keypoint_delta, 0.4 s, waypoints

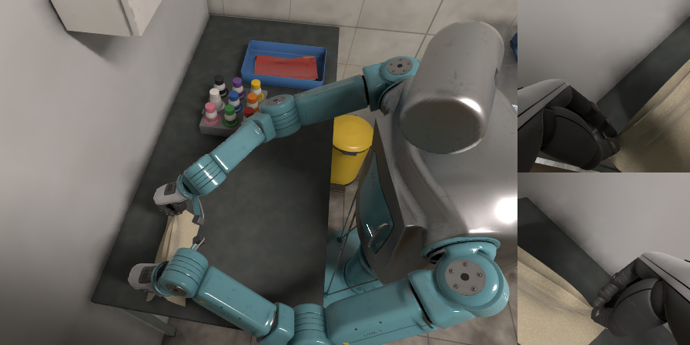R -219 788 381, 1 100 2, -98 1 18, 0, tips 16 48 122, 20 59 125, 5 60 123. L -241 789 192, -2 100 -2, 99 2 -13, 0, tips 17 -41 123, 20 -56 125, 5 -53 124. Base. Camera 885, 0 84 54, 100 0 0

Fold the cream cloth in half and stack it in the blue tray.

R544472502501500500501500500t502513494i500487496m500499500 L541472502502499500502499501t500485494i499513495m500503498
